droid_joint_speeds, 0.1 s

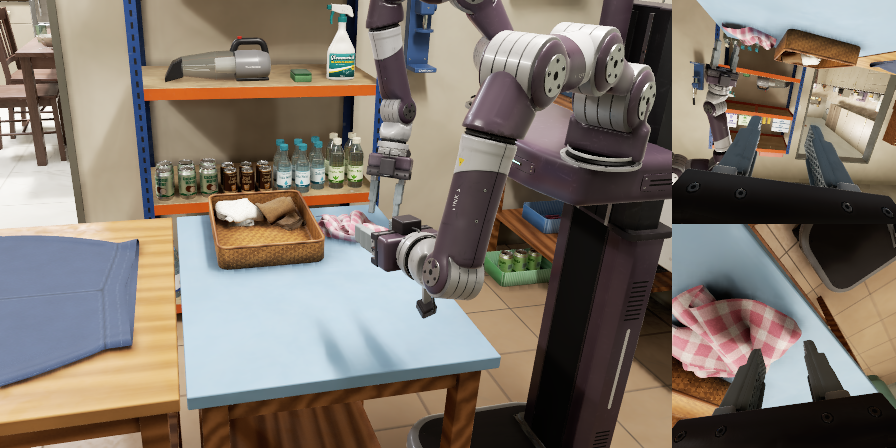R joints 16 30 43 120 -43 -26 -35, 305 -188 862, 17 26 -95, -87 50 -2, 44. L joints 31 64 14 87 -114 -88 14, 445 180 981, 14 -98 -15, 99 14 0, 50. Torso joints 774. Base. Camera 756 1064 1398, -24 -89 -40, -97 25 3

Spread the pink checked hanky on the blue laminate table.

[-0.06, 0.14, 0.39, -0.26, 0.43, -0.22, -0.31, 0.64, 0.00, 0.00, 0.00, 0.00, 0.00, 0.00, 0.00, 0.47, 0.000, 0.000, 0.000, 0.00]
